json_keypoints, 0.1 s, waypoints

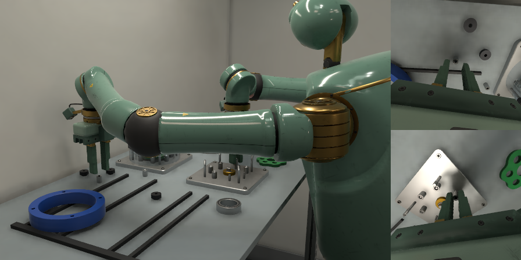R 391 4 862, 0 0 -100, -50 -87 0, 12. L 672 230 862, 0 0 -100, -17 -99 0, 27. Base. Camera 5 981 1195, 45 -86 -24, -89 -46 0
{"right": {"points": [391.6, 3.7, 982.4, 399.2, 17.5, 862.3, 383.3, -10.2, 862.4]}, "left": {"points": [671.8, 230.0, 982.2, 667.9, 206.9, 862.2, 675.9, 253.0, 862.2]}, "base": [0.0, 0.0, 0.000]}

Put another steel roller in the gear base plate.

{"right": {"points": [392.0, 4.7, 972.6, 396.5, 13.4, 852.6, 386.6, -3.9, 852.7]}, "left": {"points": [671.9, 229.3, 982.1, 668.0, 207.0, 862.0, 676.0, 253.2, 862.3]}, "base": [0.2, 0.0, 0.000]}
